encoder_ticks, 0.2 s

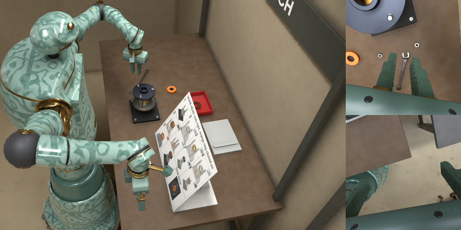R joints 12 129 -17 115 148 -82 33, 330 -465 319, 1 0 -100, 0 -100 0, 110. L joints 78 67 -76 131 122 -114 -15, 348 276 189, 0 0 -100, -90 44 0, 22. Torso joints 390. Base. Camera 322 -1011 1290, 12 66 -74, 99 -12 5
2186,3519,1860,3355,3729,1116,2427,110,2938,2816,1181,3543,3434,754,1873,22,390,0,0,2048

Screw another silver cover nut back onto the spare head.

2184,3519,1861,3354,3729,1116,2428,110,2921,2864,1152,3559,3380,811,2125,23,390,0,0,2048
